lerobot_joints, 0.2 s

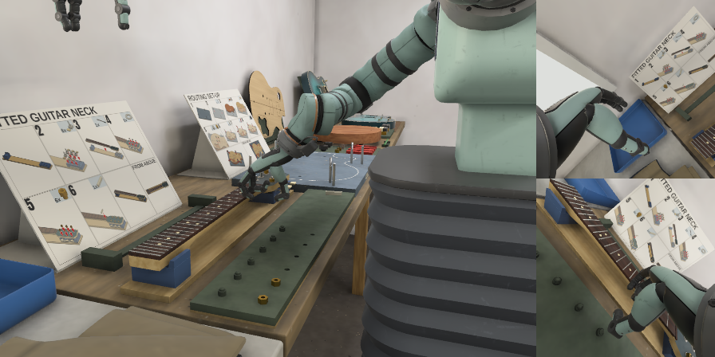R joints 46 34 -75 116 45 -101 114, 374 -44 68, 1 -1 -100, 99 13 1, 26, tips 13 13 91, 13 66 92, 6 36 63. L joints 78 76 -55 110 101 -94 82, 501 255 389, 0 0 -100, -100 0 0, 70, tips 12 2 105, 18 -80 105, 3 -81 105. Torso joints 385. Base. Camera 77 774 329, 32 -92 -24, -94 -33 0
{"right_j1.pos": 45.9, "right_j2.pos": 33.7, "right_j3.pos": -75.5, "right_j4.pos": 115.9, "right_j5.pos": 44.7, "right_j6.pos": -101.0, "right_j7.pos": 113.9, "right_grip.pos": 32, "right_thumb_x.pos": 13.3, "right_thumb_y.pos": 12.8, "right_thumb_z.pos": 90.6, "right_index_x.pos": 13.3, "right_index_y.pos": 65.9, "right_index_z.pos": 91.6, "right_middle_x.pos": 5.5, "right_middle_y.pos": 36.5, "right_middle_z.pos": 62.7, "left_j1.pos": 77.9, "left_j2.pos": 75.6, "left_j3.pos": -54.8, "left_j4.pos": 110.0, "left_j5.pos": 101.3, "left_j6.pos": -94.0, "left_j7.pos": 81.8, "left_grip.pos": 87, "left_thumb_x.pos": 12.2, "left_thumb_y.pos": 2.0, "left_thumb_z.pos": 104.7, "left_index_x.pos": 17.5, "left_index_y.pos": -80.2, "left_index_z.pos": 105.3, "left_middle_x.pos": 3.4, "left_middle_y.pos": -80.6, "left_middle_z.pos": 105.4, "t1.pos": 384.8, "forward.pos": 0.0, "left.pos": 0.0, "turn_left.pos": 0.0}

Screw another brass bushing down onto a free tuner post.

{"right_j1.pos": 47.4, "right_j2.pos": 30.2, "right_j3.pos": -78.1, "right_j4.pos": 114.9, "right_j5.pos": 42.8, "right_j6.pos": -96.0, "right_j7.pos": 107.6, "right_grip.pos": 33, "right_thumb_x.pos": 13.2, "right_thumb_y.pos": 12.0, "right_thumb_z.pos": 90.5, "right_index_x.pos": 13.3, "right_index_y.pos": 66.7, "right_index_z.pos": 91.6, "right_middle_x.pos": 5.5, "right_middle_y.pos": 36.5, "right_middle_z.pos": 63.1, "left_j1.pos": 77.9, "left_j2.pos": 75.6, "left_j3.pos": -54.7, "left_j4.pos": 110.0, "left_j5.pos": 101.3, "left_j6.pos": -94.0, "left_j7.pos": 81.8, "left_grip.pos": 87, "left_thumb_x.pos": 12.3, "left_thumb_y.pos": 2.0, "left_thumb_z.pos": 104.8, "left_index_x.pos": 17.5, "left_index_y.pos": -80.3, "left_index_z.pos": 105.3, "left_middle_x.pos": 3.4, "left_middle_y.pos": -80.8, "left_middle_z.pos": 105.4, "t1.pos": 384.8, "forward.pos": 0.1, "left.pos": 0.1, "turn_left.pos": 0.0}
